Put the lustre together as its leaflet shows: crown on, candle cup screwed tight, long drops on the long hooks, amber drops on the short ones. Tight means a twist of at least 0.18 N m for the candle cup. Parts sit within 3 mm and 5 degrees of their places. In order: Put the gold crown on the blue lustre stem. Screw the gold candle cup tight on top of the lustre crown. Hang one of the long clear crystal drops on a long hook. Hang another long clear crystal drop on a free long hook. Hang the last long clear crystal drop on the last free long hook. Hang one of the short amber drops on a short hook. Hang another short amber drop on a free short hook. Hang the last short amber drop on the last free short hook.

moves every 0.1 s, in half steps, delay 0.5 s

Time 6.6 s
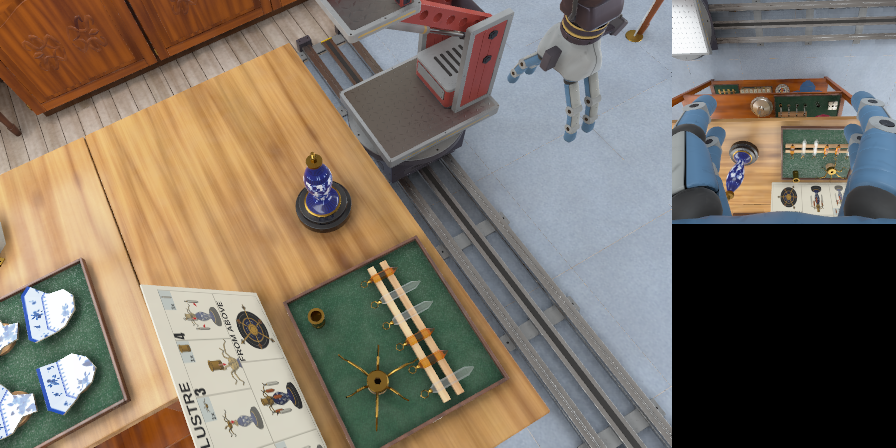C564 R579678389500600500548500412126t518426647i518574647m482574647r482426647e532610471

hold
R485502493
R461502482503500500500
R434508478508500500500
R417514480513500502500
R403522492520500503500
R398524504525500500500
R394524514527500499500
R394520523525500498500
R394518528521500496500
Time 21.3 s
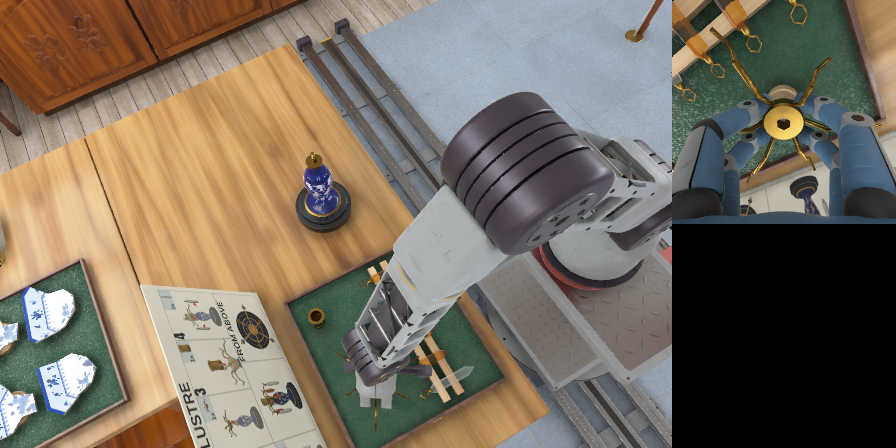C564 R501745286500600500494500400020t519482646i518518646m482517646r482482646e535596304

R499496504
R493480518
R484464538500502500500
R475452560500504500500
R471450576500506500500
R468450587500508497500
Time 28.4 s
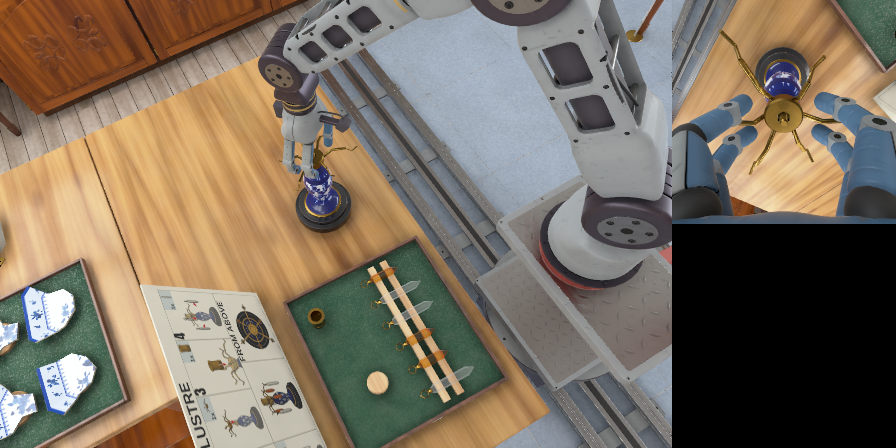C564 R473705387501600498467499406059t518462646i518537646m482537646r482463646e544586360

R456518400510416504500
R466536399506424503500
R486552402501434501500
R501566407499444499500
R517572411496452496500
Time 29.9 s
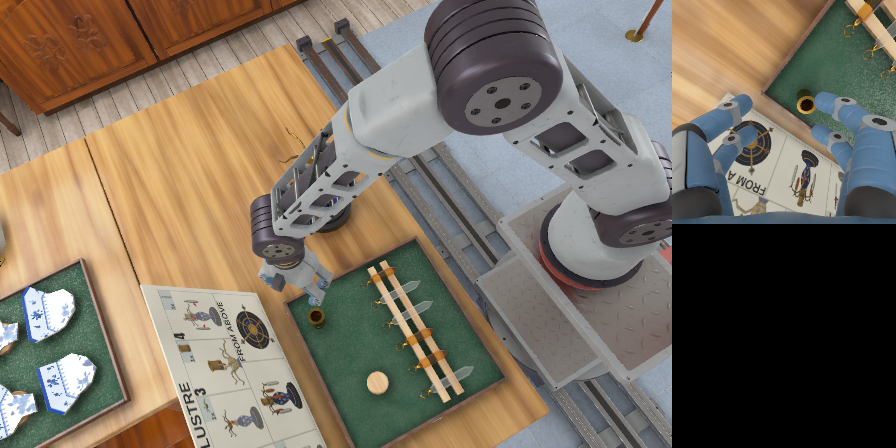C564 R467730323499600501595502468059t518462646i518537646m482537646r482463646e529595330

hold
R500500500
hold
R500502500t500502500i500499500m500498500r500501500
R501518501t500505500i500495500m500495500r500505500
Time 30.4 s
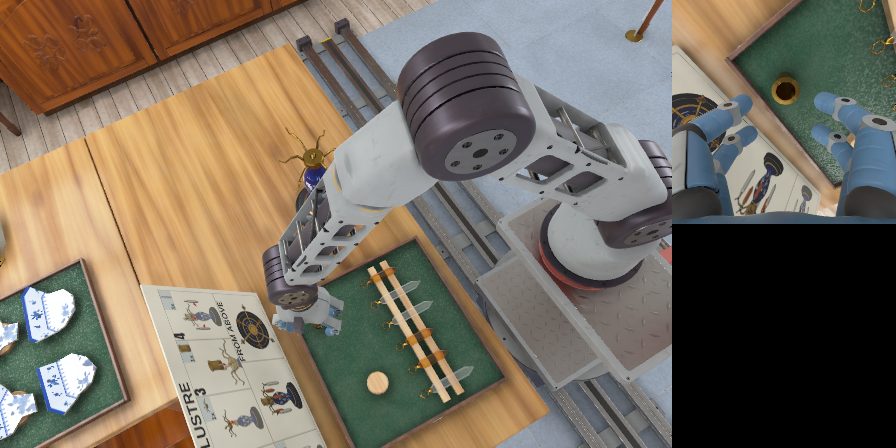C564 R471741313500600500599500490059t518462646i518537646m482537646r482463646e524600324

R504534501
R504542501t500505500i500495500m500495500r500505500
R501538501t500505500i500495500m500495500r500505500
R499532501t500502500
R499524501t500506499i500491498m500491498r500509498
R500514500t500501500i500499500m500499500r500501500
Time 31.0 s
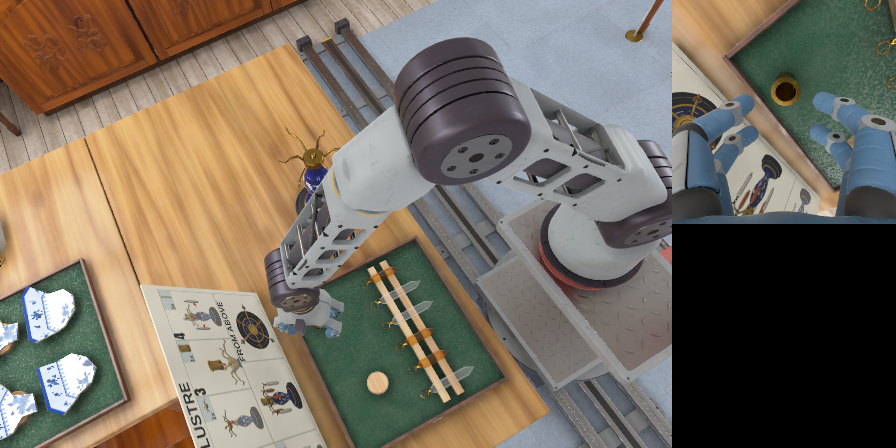C564 R471744313500600500599500490052t518466646i518534646m482534646r482466646e522602323

R503506500t500504499i500495499m500495499r500505499
Rt500499501i500503501m500503501r500497501
R500500500
Rt500498501
hold
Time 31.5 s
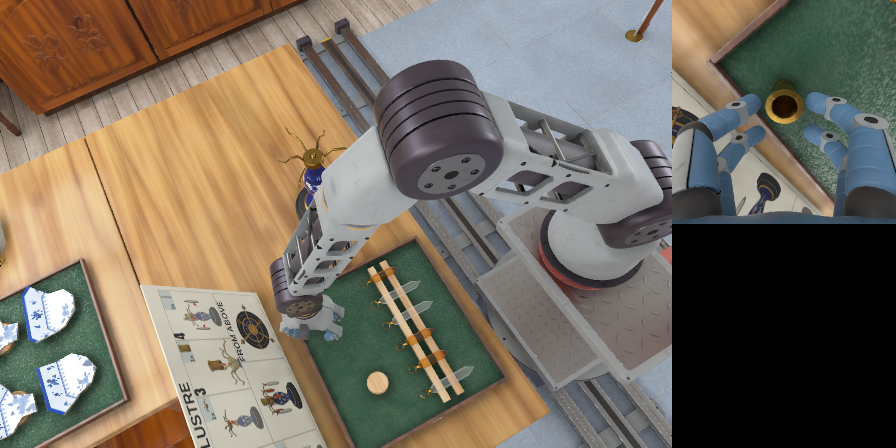C564 R471751313500600500599500490038t518472646i518526645m482526646r482474645e518607323

Rt500502500i500499500m500498500r500501500
Rt500506500i500495500m500495500r500505500
Rt500509500i500492500m500491500r500508500
Rt500510500i500489500m500489500r500511500
Rt500505500i500491500m500495500r500509500
Rt500505500i500496500m500495500r500504500
Rt500505498i500495498m500495498r500504498
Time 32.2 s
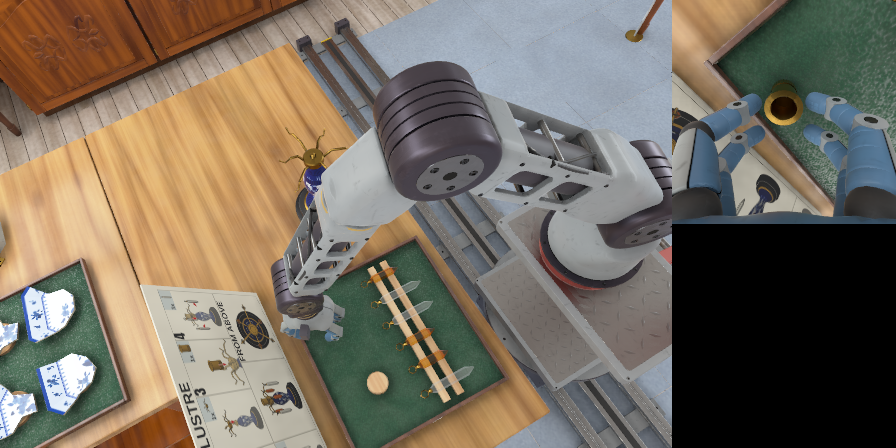C564 R471751313500600500599500490040t518472647i518529646m482528646r482472646e518607323

Rt500514495i500482493m500482493r500516494
R500498500t500521490i500471486m500474487r500525487
R500486500t500519491i500472487m500479490r500521490
R500470500t500518493i500474489m500488495r500512495
R500458500t500516494i500476491m500491497r500509497
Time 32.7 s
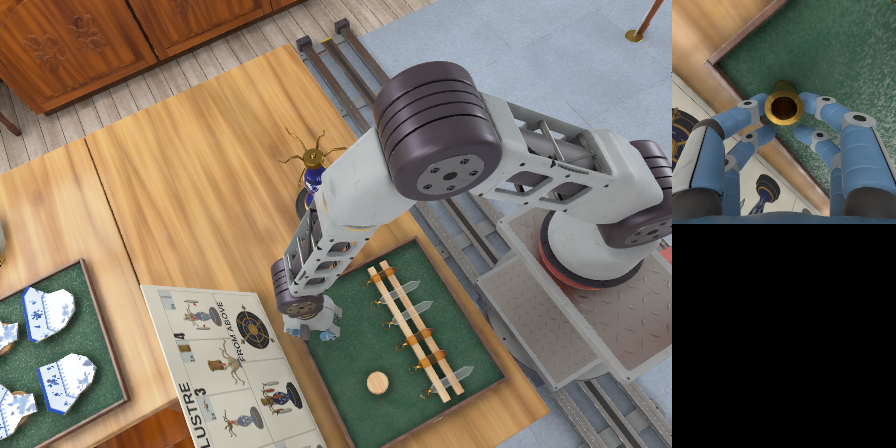C564 R471751313500600500599500490023t518481647i518520647m482518647r482483646e518607323

R501458501t500515494i500478491m500492497r500508497
R500472500t500514495i500480493m500494498r500506498
R500488500499502499500t500512496i500483494m500497499r500504499
Rt500510496i500485495m500499499r500502499
R500498500500500500500t500509497i500487496m500501500r500500499
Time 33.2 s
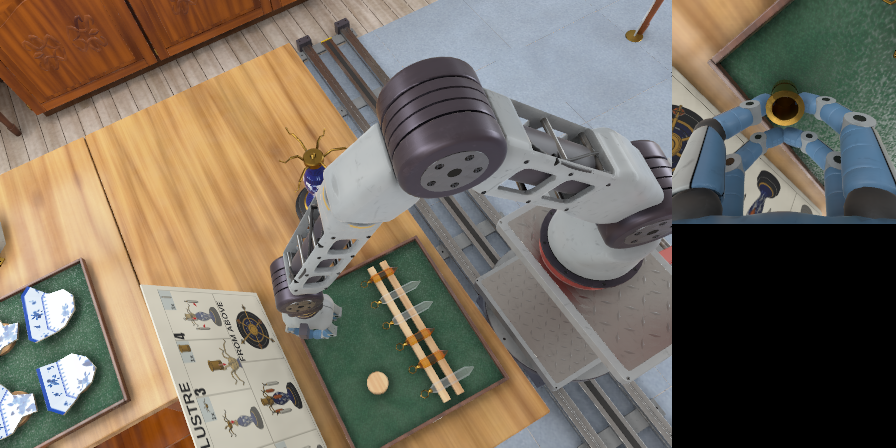C564 R471748313500600500599500490020t518483646i518519646m482505642r482494642e521604323

R500500500t500507498i500489497m500502501r500498501
Rt500506498i500490497m500503501r500497501
R500496503i500491497r500497501
R501478513500504500500t500506498m500503501r500497501
R501456527499508499500i500492498
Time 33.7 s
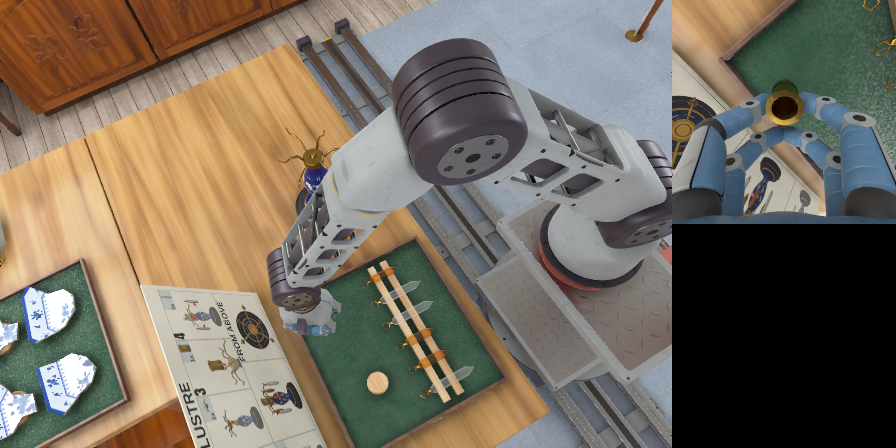C564 R471743313500600500599500489021t518483647i518520647m482506643r482493643e523602324

R501440547499512499500i500491497m500501500
R502432562500516497500t500507498i500490497m500499500r500501500
R505426574500518497500
R503424578500518497500
R502422579501518499500
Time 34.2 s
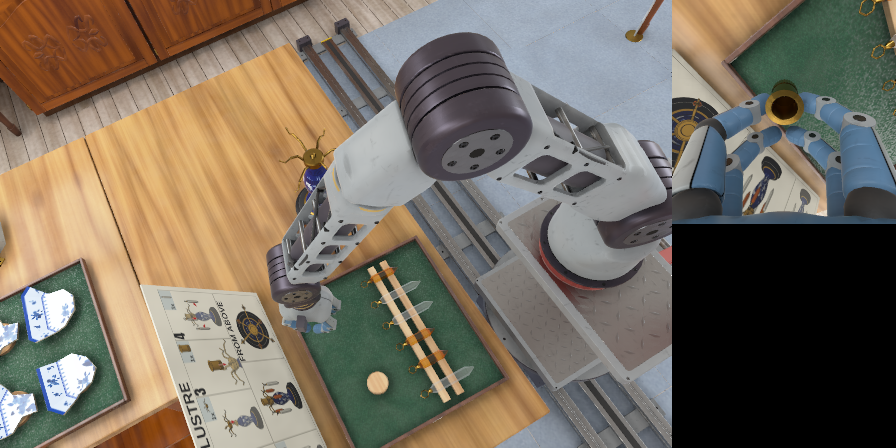C564 R471739316500600499599500487022t518482647i518520647m482510644r482489644e525599326

R500422578504516499500t500506497i500492497m500501500r500499500
R500420575504516499500t500505498i500493498m500503501r500497501
R499420574504516499500t500504498i500494498
R499420574503516500500t500506498i500490497m500501500r500499500
R500422575503516500500t500508497i500488496m500496498r500504498
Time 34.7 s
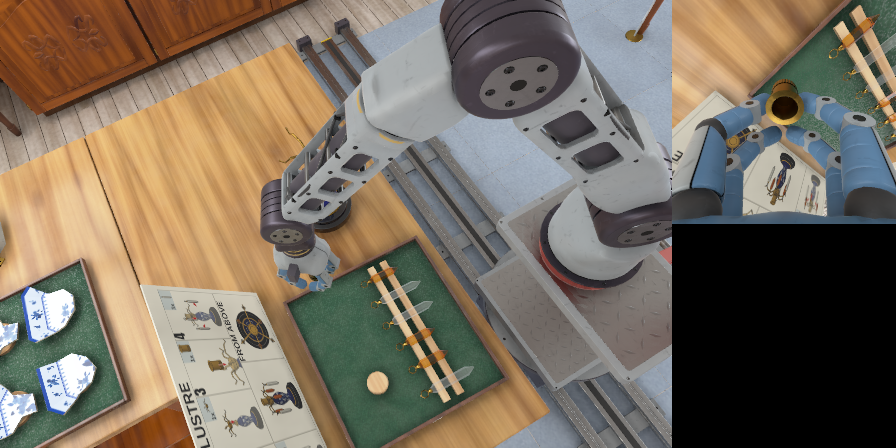C564 R472720334501600499596498472021t518482647i518520647m482509644r482490644e536589337

R502430582501518499500t500510496i500486495m500494497r500506497
R502442588501518499500i500485495m500494498r500506498
R497460595500518500500
R497478595501518501500
R496498585501516501500
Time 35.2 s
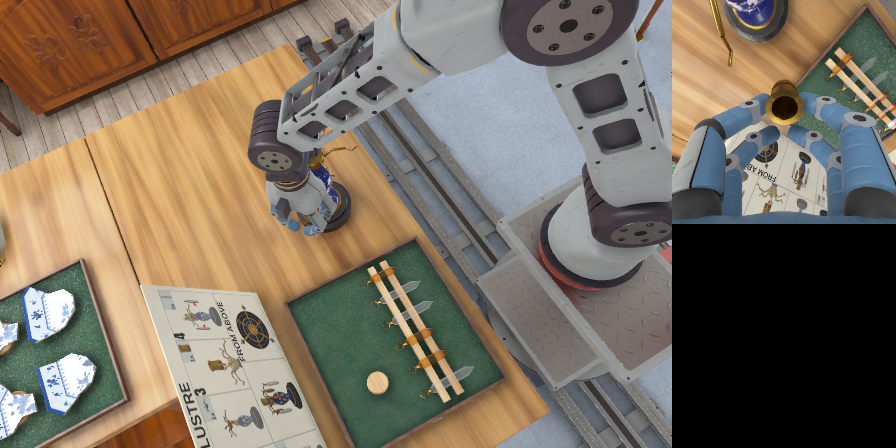C564 R472699354501600501591499459021t518482647i518520647m482510644r482488644e548581345

R496510568501512501500t500509497i500486495m500499499r500501499
R496516548500508500500i500487496m500499500
R497514531t500508497m500501500r500499500
R498510516503502500500i500488496
hold
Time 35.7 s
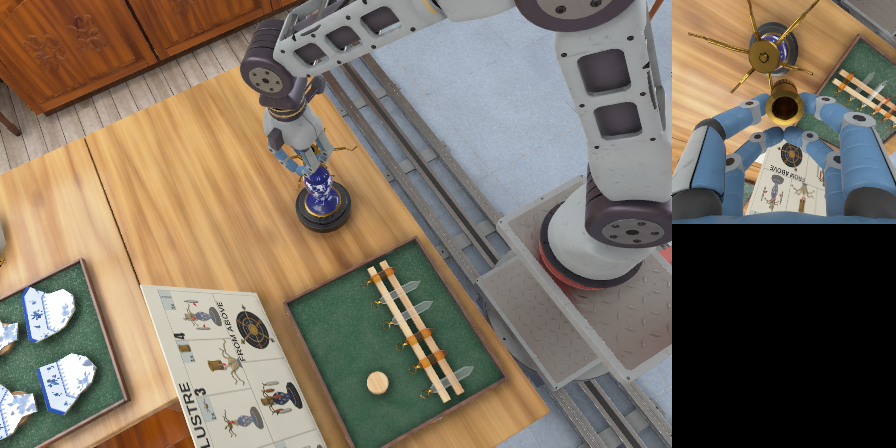C564 R472691377501600501583500445021t518483647i518520647m482506643r482492643e550581353

Ri500487496m500499500r500501500
Rt500509497i500486495
Rm500498500r500502500
R500504497
R499510496499500499500i500487496m500499500r500501500
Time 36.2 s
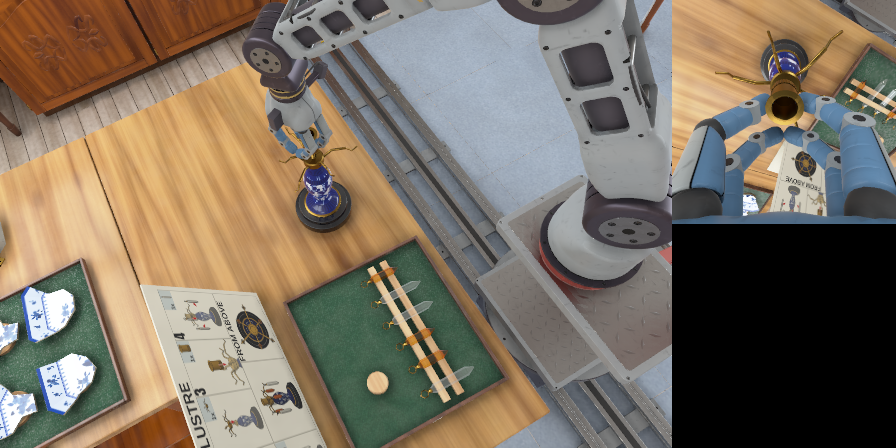C564 R471694384501600502581500441021t518483647i518520647m482507643r482492643e548583357

R499514496t500508497i500488496m500501500r500499500
R499514499i500489496
R500512500t500507498i500490497m500502501r500498501
R500510500
R501508501i500489496m500501500
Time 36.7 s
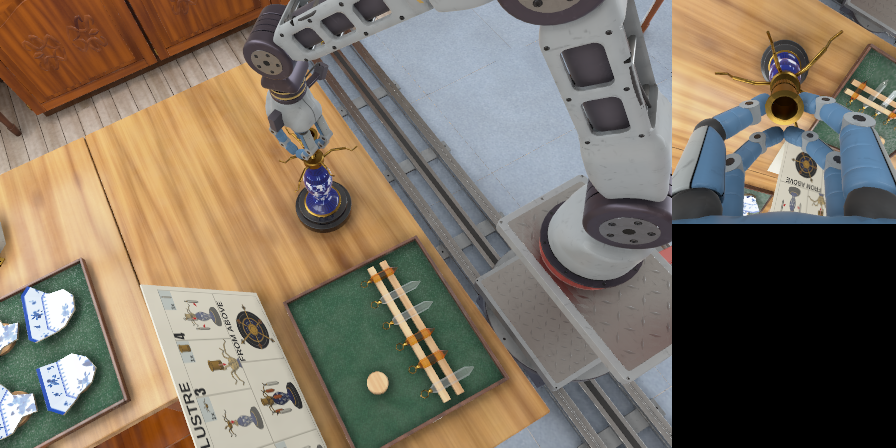C564 R471695384501600501581500441021t518482647i518519647m482507643r482492643e547583357

R500508500
R500506500t500507498i500491497m500501500r500499500
Rt500506498
Rm500502501r500498500
Rr500499500
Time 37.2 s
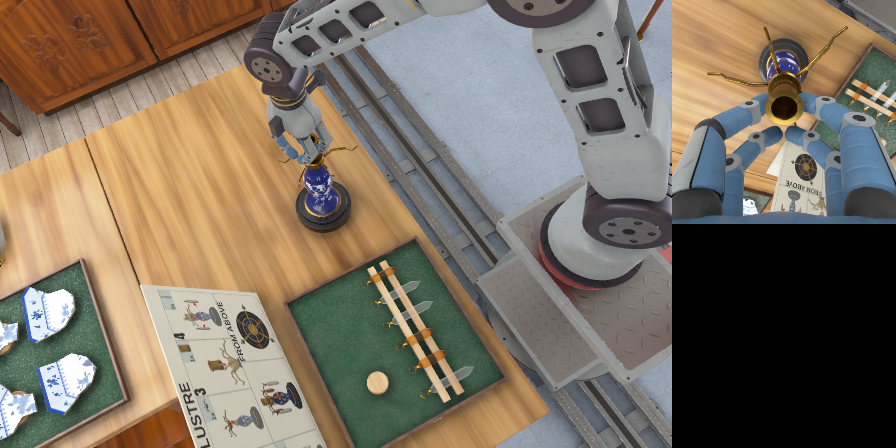C564 R471698384502600501581499441021t518482647i518519647m482508644r482490644e546584357

Rt500509497i500487496m500497499r500503499
Rt500516493i500476490m500486493r500514493
Rt500524488i500465482m500476486r500525486
Rt500526487i500464480m500477486r500523486
R500500500500508500500i500463480
R494500506500548500500
R491500511500594500500
R491500517499620499500
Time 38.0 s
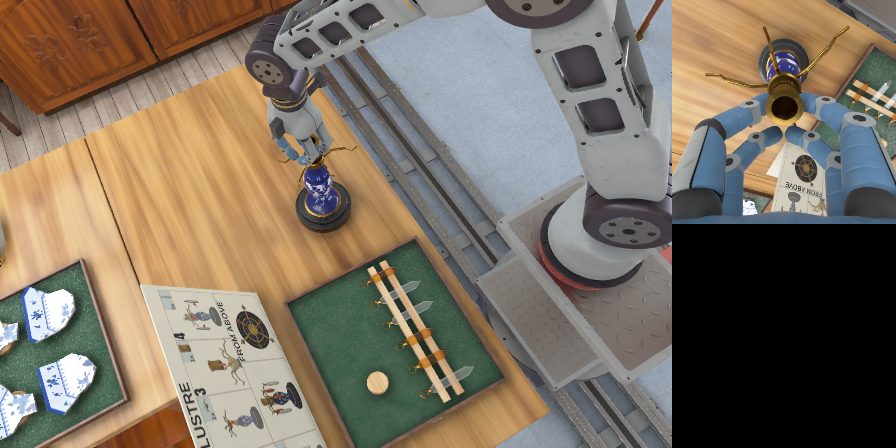C564 R471698384502600501581499441020t518483647i518519647m482505642r482494642e545584357

R495500518500624500500
R500500520500626500500
R503500520500626500500
R507500518500624500500
R510500516500624500500
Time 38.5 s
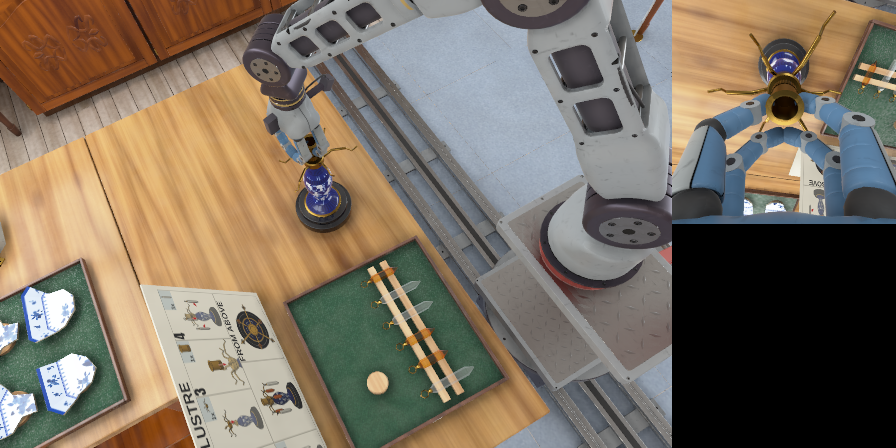C564 R470698385502600500549500413019t518483647i518518646m482504642r482494642e544586359

R514500514500624500500
R515500510500626500500
R517500506500626500500
R518500502500624500500
R518500496500624500500
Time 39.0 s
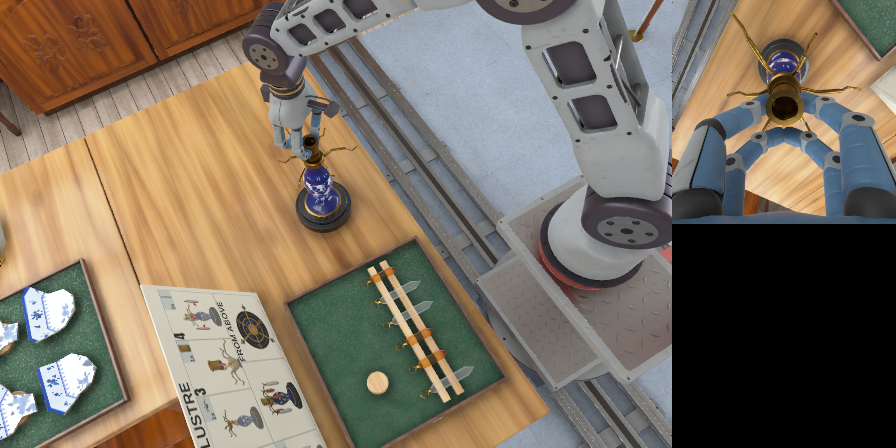C564 R470698390501600498444499417019t518483646i518519646m482504642r482494642e544586361

R518500493500626500500
R516500490500626500500
R513500485500624500500
R509500483500624500500
R505500482500626500500
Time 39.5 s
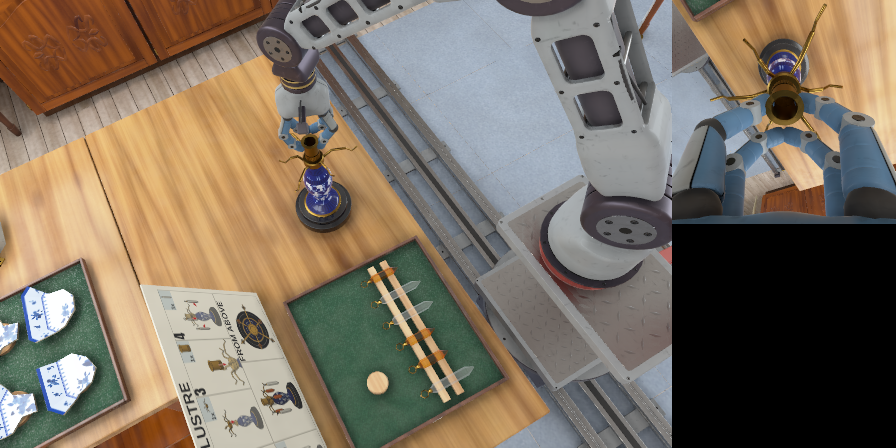C564 R475699392499600498401499513019t518483647i518518646m482504642r482494642e548584361

R502500482500624500500
R496500482500620500500
R493500482500620500500
R489500483500624500500
R486500486500626500500
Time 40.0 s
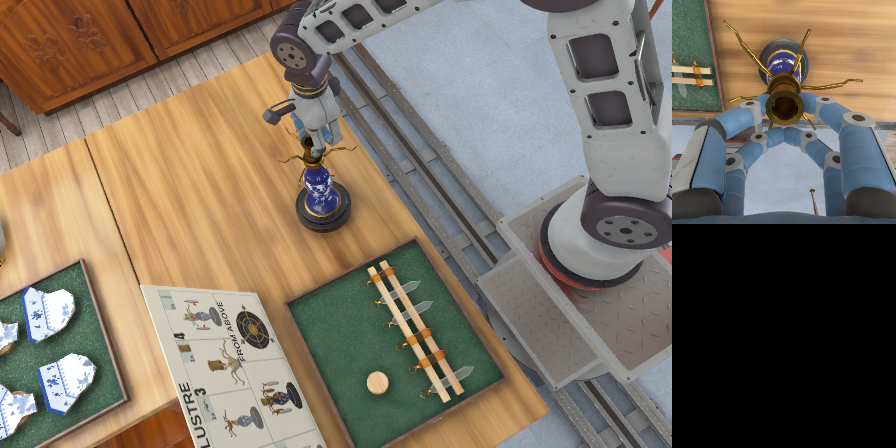C564 R478699388498600500468499595019t518483646i518519646m482504642r482494642e551581359

R482500490500626500500
R480500494500624500500
R480500497500618500500
R486500500500580500500
R494500500500534500500
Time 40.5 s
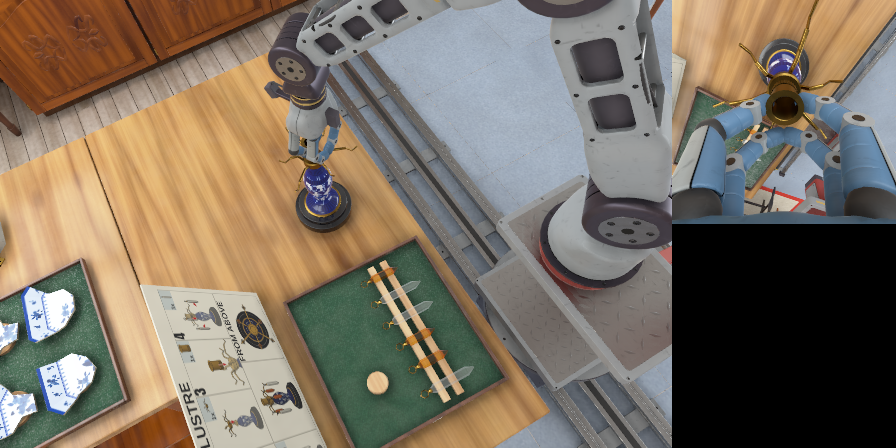C564 R477699384499600502569499572019t518484646i518519646m482504642r482494642e550582356

hold
R500500500500500500500
hold
Rt501521491i499470486m500482490r500518491
Rt500508497i500488496m500493497r500507497
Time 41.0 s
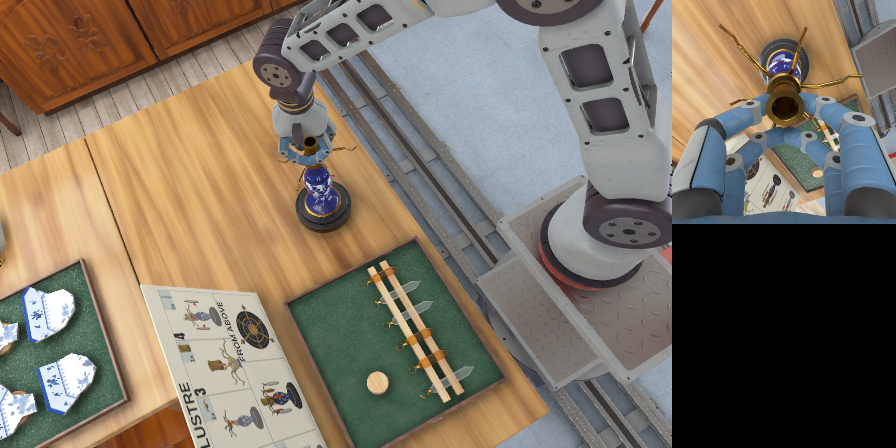C564 R473699383501600502600499491019t518484646i518519646m482504642r482494642e547583357

Rt500499500i500500501m500500501r500500501
Ri500501500m500501500r500500499
Rr500500499
Rt500500499i500500499m500500499r500500499
Rt500498500i500501500m500502500r500498500
Rt500493499i500506499m500509501r500491501
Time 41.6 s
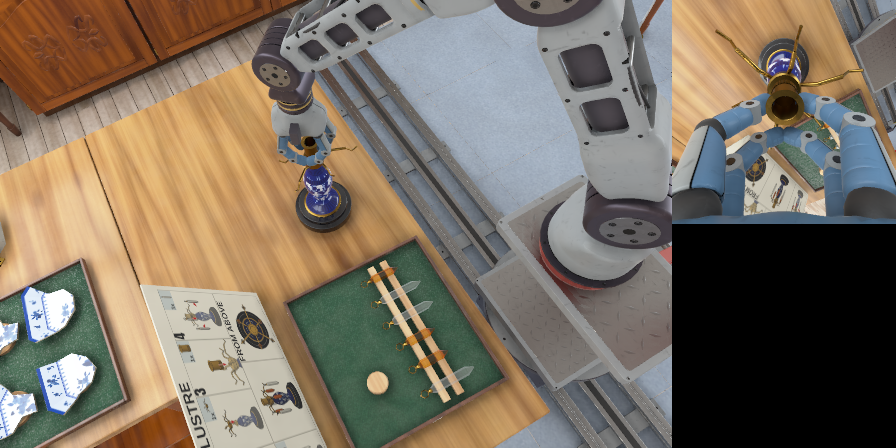C564 R473699383501600502599499490023t518482647i518521647m482506643r482493643e547583356

Rt500493500i500507500m500514503r500487503
Rt500496500i500505500m500513503r500488503
R500500500500496500500i500501500m500510502r500491502
R506500500500456500500t500501500i500498500m500506501r500495501
R516500502500408500500i500497500r500497501
R521500505500380500500m500502501r500498501
R518500507500376500500
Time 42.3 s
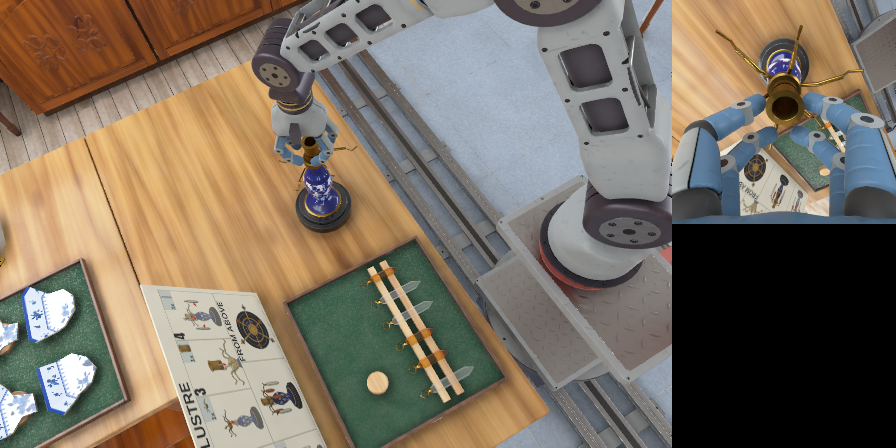C564 R473699383501600502599499490037t518475646i518527646m482518645r482481645e547583357

R514500512500376500500
R513500516500378500500
R510500519500380500500
R505500517500380500500
R501500518500378500500
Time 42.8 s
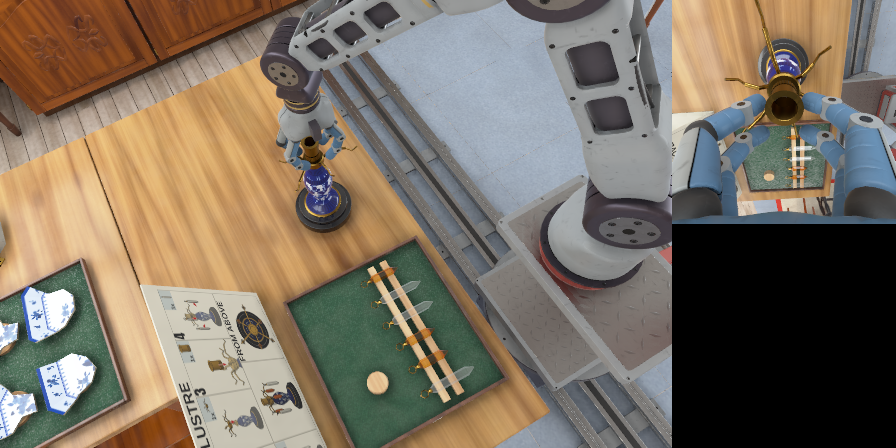C564 R476699383500600502580499561033t518475646i518525646m482525647r482476646e550582356

R497500520500376500500
R493500518499374499500
R487500515500374500500
R484502513500374500500
R483500508501374499500
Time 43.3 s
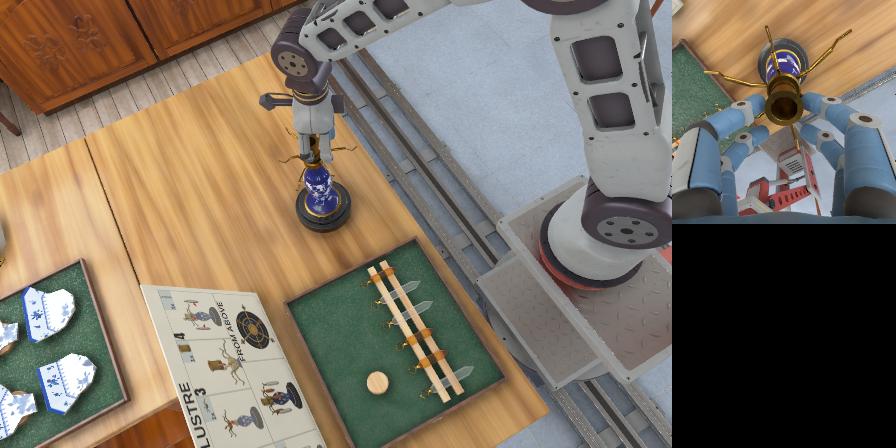C564 R478699388498600501484499599033t518476646i518524646m482525647r482476646e551581358

R482500504501374499500
R480500500500374500500
R480500497500374500500
R482500493501374501500
R486500488501374501500
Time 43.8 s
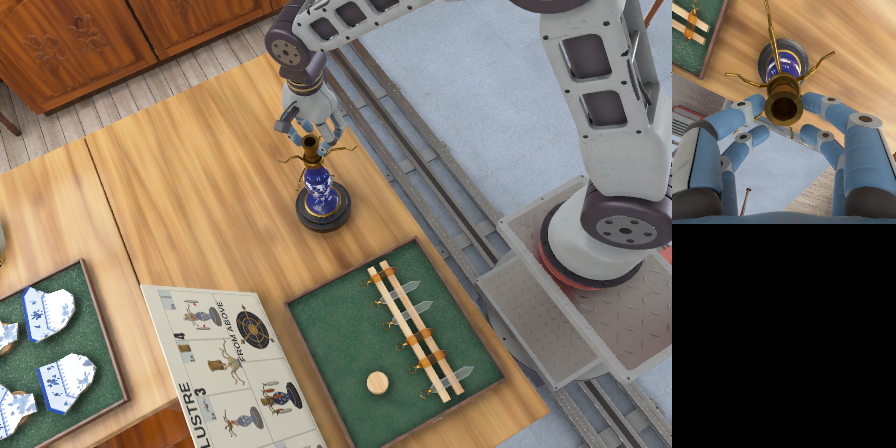C564 R475699391499600499404500529033t518476646i518524646m482525647r482476646e548584361

R489500486500374500500
R490500481500374500500
R493502482500374500500
R499500482501376501500
R505500482501376501500
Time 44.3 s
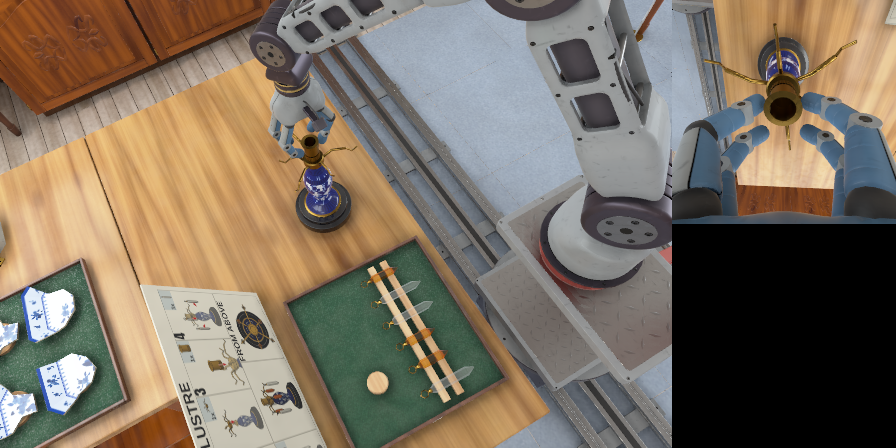C564 R471699390500600499432500427033t518476646i518524646m482525647r482476646e545585361

R509500480500374500500
R512502483500374500500
R510500490500410500500
R504498496500458500500
hold
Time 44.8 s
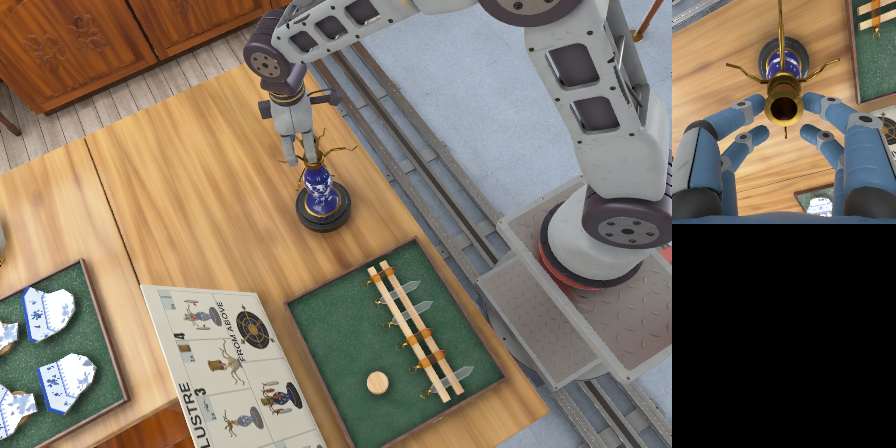C564 R470699385500600500536500407033t518476646i518524646m482525647r482476646e545585358

R500500500
Rm500499500
Rt500503500i500496500m500496500r500504500
Rt500507500i500493500m500492500r500507500
Rt500510500i500490500m500490500r500510500
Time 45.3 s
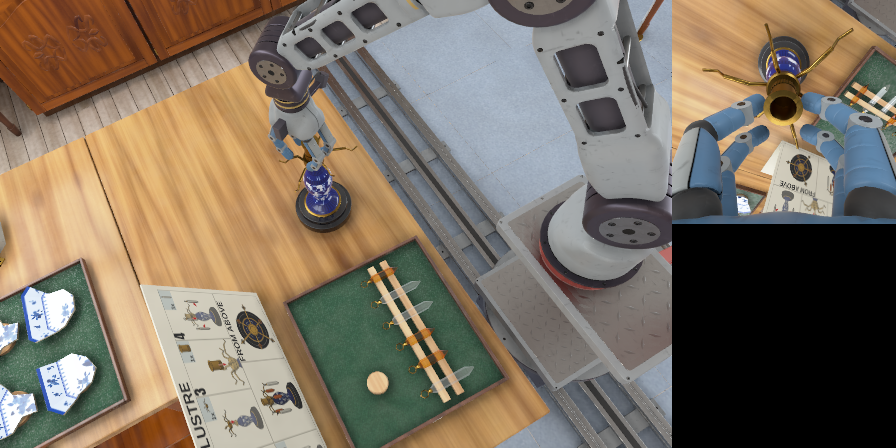C564 R471699383500600500584500446033t518476646i518524646m482525647r482476646e546584357

Rt500509500i500492500m500495500r500508500
Rt500509496i500486494m500487494r500512495
Rt500517491i500473486m500477487r500522488
Rt500523487i500465480m500472483r500527483
Ri500468483m500481489r500519489
Rt500525488i500465482m500480489r500521489
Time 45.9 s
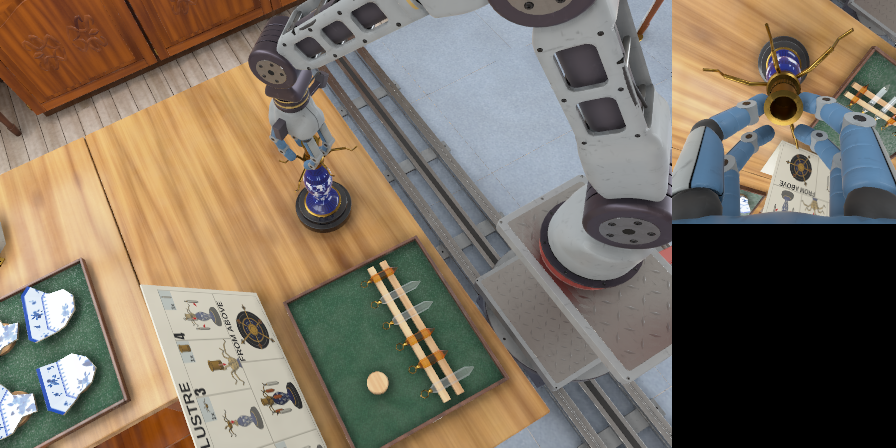C564 R471699383500600500584500446023t518481648i518520648m482516647r482484647e546584357

R500498500500502500500t500525489r500520489
R497498503500532500500
R491498508500578500500
R490500513500608500500
R491500517500616500500
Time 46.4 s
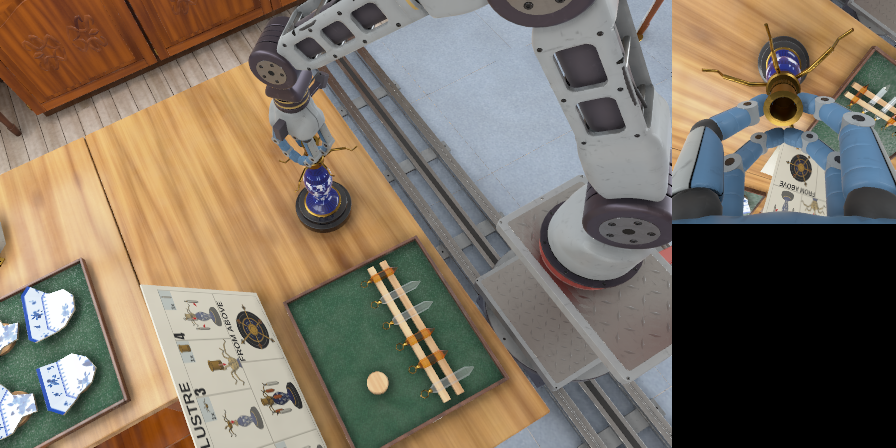C564 R471699383500600500584500446020t518482646i518518646m482505641r482495641e546584357

R495500518500616500500
R500500517500618500500
R503500517500618500500
R507500516500618500500
R510500516500618500500
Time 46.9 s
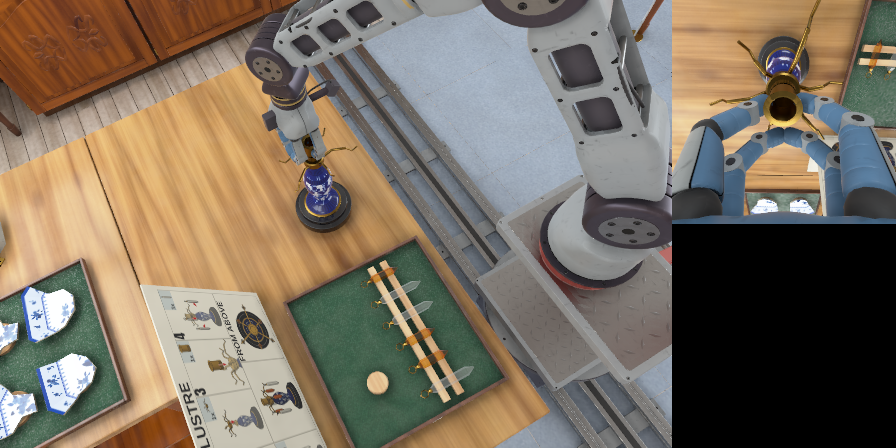C564 R470699386500600500533500406020t518482646i518518646m482505641r482495641e545585359

R513500513500618500500
R514498509500618500500
R517498506500616500500
R517500503500616500500
R517498497500618500500
